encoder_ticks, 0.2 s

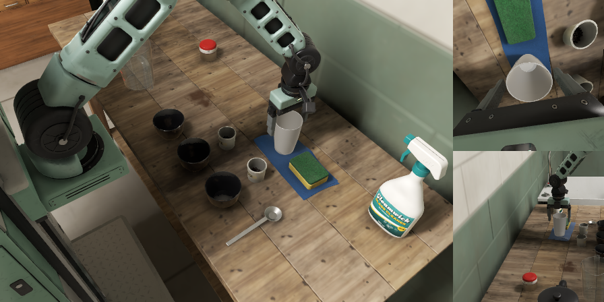R joints 4 45 -13 97 14 40 71, 744 -240 99, 0 0 -100, -100 9 0, 98. Torso joints 754. Camera 209 -723 818, 37 53 -77, 82 -57 0
2088,2559,1898,3147,2211,2504,2855,98,754

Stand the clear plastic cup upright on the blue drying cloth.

2078,2514,1883,3139,2199,2558,2864,98,754
